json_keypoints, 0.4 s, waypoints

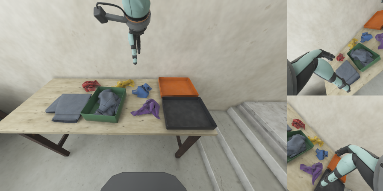R 467 29 1288, 1 0 -100, 100 0 1, 81, tips 13 -10 103, 18 89 104, 3 89 105. L 359 422 1362, 1 0 -100, -100 0 -1, 81, tips 13 10 103, 18 -89 104, 3 -90 105. Base. Head 0 40. Camera 105 1 1430, 72 0 -69, 0 -100 0
{"right": {"points": [465.8, 29.0, 1408.2, 416.3, 29.5, 1287.9, 516.9, 29.4, 1288.5], "thumb": [12.6, -10.3, 103.3], "index": [17.8, 89.0, 104.3], "middle": [3.4, 89.5, 105.3]}, "left": {"points": [357.9, 422.6, 1482.2, 308.3, 422.5, 1361.9, 408.9, 422.3, 1362.5], "thumb": [12.7, 10.4, 103.3], "index": [17.8, -89.0, 104.3], "middle": [3.4, -89.5, 105.2]}, "base": [0.0, 0.0, 0.000], "head": [0.000, 0.699]}

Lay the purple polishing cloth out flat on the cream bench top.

{"right": {"points": [480.5, 29.3, 1401.8, 429.8, 29.7, 1282.0, 530.4, 29.6, 1281.6]}, "left": {"points": [373.4, 423.0, 1477.0, 322.7, 422.9, 1357.2, 423.3, 422.7, 1356.8]}, "base": [59.2, 0.0, 0.001]}
